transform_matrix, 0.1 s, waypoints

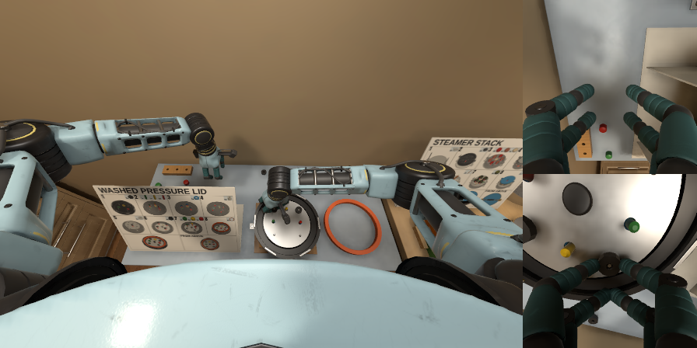R 350 -42 89, 7 4 -100, -38 92 1, 19, tips 19 -18 130, 19 17 130, -19 6 126, -19 -5 126. L 460 171 156, 0 0 -100, -100 3 0, 34, tips 18 25 131, 19 -25 131, -19 -25 131, -19 25 131. Base. Head 0 60. Camera 121 0 729, 49 0 -87, 0 -100 0
right matrix: -0.920 -0.385 0.070 0.350 -0.383 0.923 0.035 -0.042 -0.078 0.006 -0.997 0.089; gripper: 0.019; thumb: 0.019 -0.018 0.130; index: 0.019 0.017 0.130; middle: -0.019 0.006 0.126; ring: -0.019 -0.005 0.126
left matrix: -0.030 -1.000 0.000 0.460 -1.000 0.030 0.003 0.171 -0.003 0.000 -1.000 0.156; gripper: 0.034; thumb: 0.018 0.025 0.131; index: 0.019 -0.025 0.131; middle: -0.019 -0.025 0.131; ring: -0.019 0.025 0.131
base: 0.000 0.000 0.000
head: -0.001 1.052

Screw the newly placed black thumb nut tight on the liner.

right matrix: -0.996 0.027 0.084 0.352 0.027 1.000 0.002 -0.050 -0.084 0.004 -0.996 0.088; gripper: 0.004; thumb: 0.019 0.004 0.119; index: 0.019 -0.016 0.110; middle: -0.019 -0.014 0.113; ring: -0.019 0.014 0.113
left matrix: -0.030 -1.000 0.000 0.460 -1.000 0.030 0.004 0.171 -0.004 0.000 -1.000 0.156; gripper: 0.035; thumb: 0.018 0.026 0.131; middle: -0.019 -0.024 0.131
base: 0.000 -0.001 0.000
head: 0.002 1.045
